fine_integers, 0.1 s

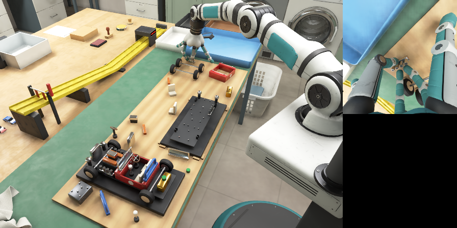R 810 -204 37, 14 3 -99, -24 97 0, 20, tips 0 -19 146, 110 -36 132, 10 14 147, -10 14 147, -109 -36 133. Base. Camera -86 715 730, 57 -50 -65, -66 -75 0
80994,-20398,3692,-3651,29806,228,1962,0,-1875,14630,10981,-3573,13198,1010,1364,14702,-1049,1426,14677,-10913,-3553,13257,0,0,0

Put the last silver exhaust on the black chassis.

81027,-20433,3297,-3657,29802,224,1052,0,-1475,14731,11250,-3673,12923,612,864,14703,-750,1027,14678,-11220,-3667,12947,-2,0,0
